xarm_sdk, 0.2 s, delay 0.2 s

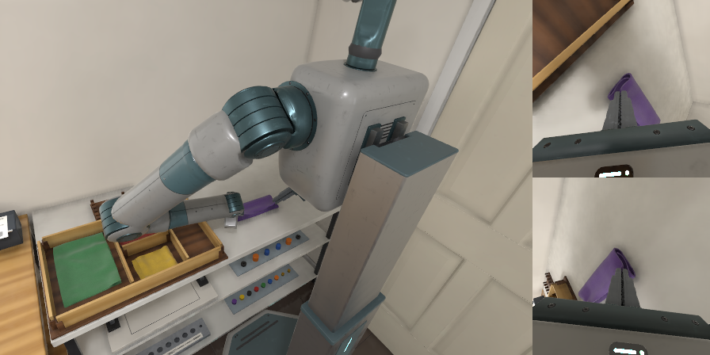R 421 -199 32, 51 35 -79, -65 -45 -61, 2. L 433 32 31, 52 -37 -77, 63 -44 64, 2. Base. Camera -319 550 855, 62 -56 -56, -60 -79 12
right.set_servo_cartesian([420.8, -199.2, 32.5, -142.1, -0.1, -55.3])
right.set_gripper_position(16)
left.set_servo_cartesian([433.0, 32.0, 31.0, 140.2, -0.1, 54.7])
left.set_gripper_position(16)
base.move(0.0, 0.0, 0.0)

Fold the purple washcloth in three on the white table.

right.set_servo_cartesian([424.0, -196.8, 35.1, -141.8, -0.3, -55.3])
right.set_gripper_position(141)
left.set_servo_cartesian([436.1, 29.3, 33.9, 140.2, 0.0, 54.7])
left.set_gripper_position(150)
